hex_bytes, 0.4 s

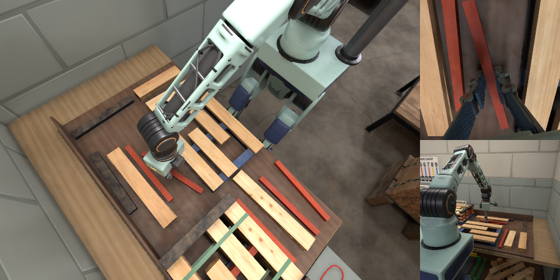R -71 679 199, 1 100 1, 52 -1 85, 18. Base. Camera 1535, 8 91 42, 100 -8 0

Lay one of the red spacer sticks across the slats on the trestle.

7EC83357A8027FF7E6EF8800800800
